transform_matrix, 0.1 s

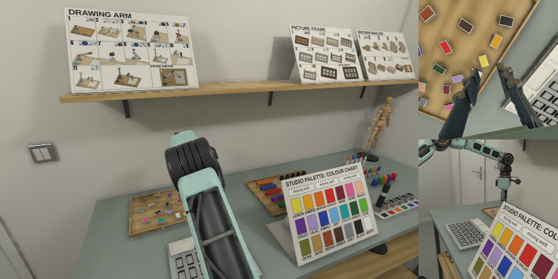R 656 -15 107, -1 0 -100, -70 -72 1, 36. Base. Camera 8 105 666, 87 -30 -39, -33 -95 0
matrix: 0.718 -0.696 -0.011 0.656 -0.696 -0.718 -0.001 -0.015 -0.008 0.008 -1.000 0.107; gripper: 0.036
base: 0.000 0.000 0.000

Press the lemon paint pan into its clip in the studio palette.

matrix: 0.681 -0.732 0.000 0.671 -0.732 -0.681 0.005 -0.013 -0.004 -0.004 -1.000 0.094
